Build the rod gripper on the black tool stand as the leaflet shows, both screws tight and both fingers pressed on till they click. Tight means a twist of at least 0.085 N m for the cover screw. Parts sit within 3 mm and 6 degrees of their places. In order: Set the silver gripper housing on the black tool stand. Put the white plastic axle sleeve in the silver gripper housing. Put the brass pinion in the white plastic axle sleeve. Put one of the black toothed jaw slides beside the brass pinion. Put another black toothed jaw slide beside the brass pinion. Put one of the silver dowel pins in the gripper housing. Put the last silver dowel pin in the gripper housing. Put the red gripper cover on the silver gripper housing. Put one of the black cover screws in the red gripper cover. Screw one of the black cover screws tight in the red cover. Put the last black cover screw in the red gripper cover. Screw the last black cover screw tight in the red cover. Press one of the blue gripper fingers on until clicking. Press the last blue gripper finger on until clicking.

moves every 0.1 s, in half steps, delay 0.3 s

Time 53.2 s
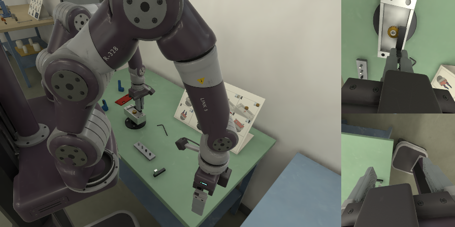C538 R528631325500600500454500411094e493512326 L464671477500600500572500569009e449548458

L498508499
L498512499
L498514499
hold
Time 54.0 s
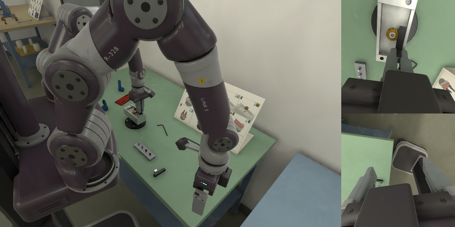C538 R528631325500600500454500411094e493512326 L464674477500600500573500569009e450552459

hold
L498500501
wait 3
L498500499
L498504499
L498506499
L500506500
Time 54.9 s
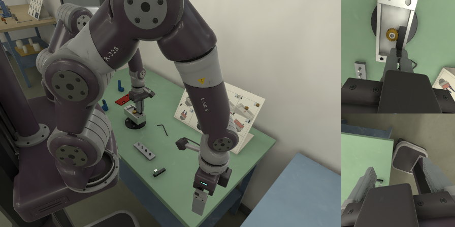C538 R528631325500600500454500411094e493512326 L464675477500600500573500569009e449552459

hold
L499502498499500498510
L499502498500500500508
hold
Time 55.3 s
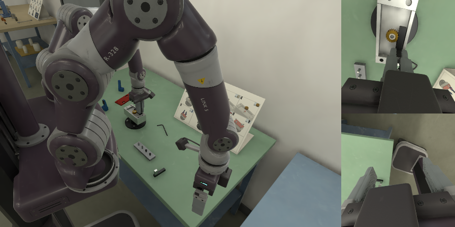C538 R528631325500600500454500411094e493512326 L464676477500600500573500569009e450553460

L498500501
L498496499
L498486499
L499470498499500498515
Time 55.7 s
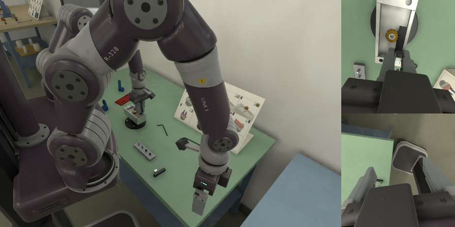C538 R528631325500600500454500411094e493512326 L464676477500600500573500569017e450553460

L504448491499506498500
L510434477500514500500
L527456447501532502500
L540488419500550500500
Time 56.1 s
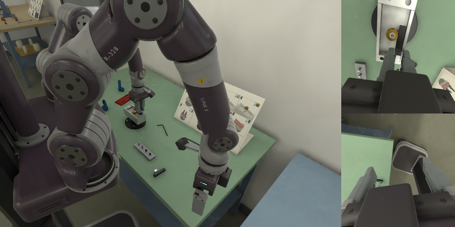C538 R528631325500600500454500411094e493512326 L464673477500600500573500569026e449551459

L550506406498558501500
L549512404498560501500
L547514403500560500500
L542514400499560498500
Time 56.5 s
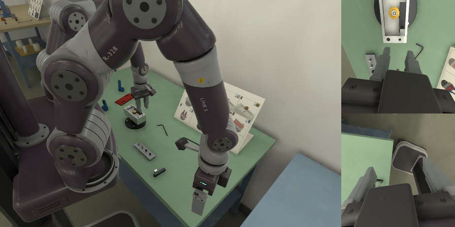C538 R527630325500600500454500411094e493512326 L470665466500600501587499550032e452542450

L537514397498560499500
L533514398498560499500
L528514395498562499500
L521514393498562499500
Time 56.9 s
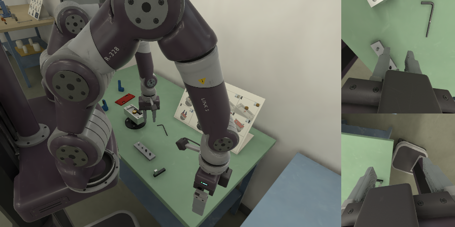C538 R528631325500600500454500411094e493512326 L481668445500600501600500507032e462544436

L513514393498560501500
L505514393498560501500
L500512390498560499500
L496516393498558499500
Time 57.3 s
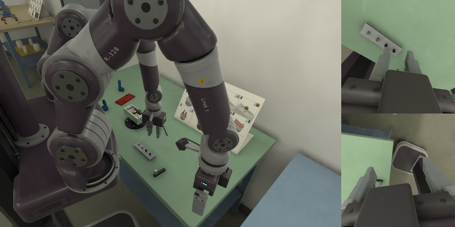C538 R528631325500600500454500411094e493512326 L487671423500600501593500463032e469547419

L495532412498548499500
L497544435498536499500
L497542464498520501500
L496532486
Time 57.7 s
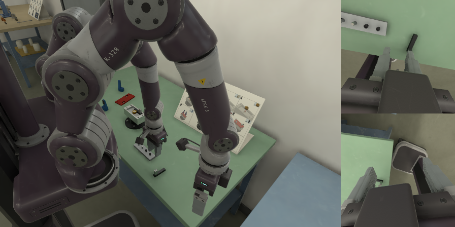C538 R528631325500600500454500411094e493512326 L489674402500600501571501430032e471550401

L497518497
hold
hold
L498498501
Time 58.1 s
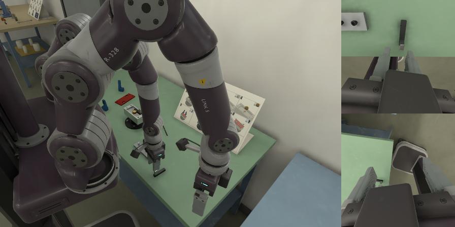C538 R528631325500600500454500411094e493512326 L488683390499600501554501416032e473558394

hold
L500502500499498498500
L502506499499494498500
L505510497500488500500
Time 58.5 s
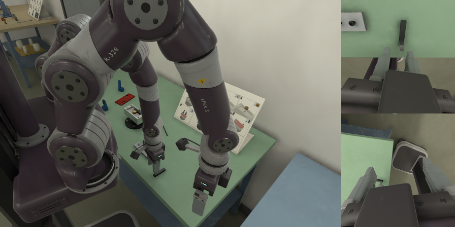C538 R528631325500600500454500411094e493512326 L488684390500600500554500416032e473559394

L509516494500484500500
L505528497499488498500
L500534500
L496528501
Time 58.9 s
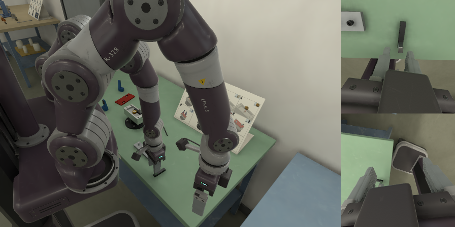C538 R528631325500600500454500411094e493512326 L489685390500600500558500419032e473561394

L498516501500500500500
L496508501
hold
L498498501
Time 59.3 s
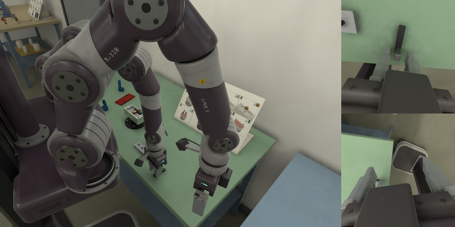C538 R528631325500600500454500411094e493512326 L491692389501600500562500422032e475567393

L498498501500500500468
L498498501
hold
hold
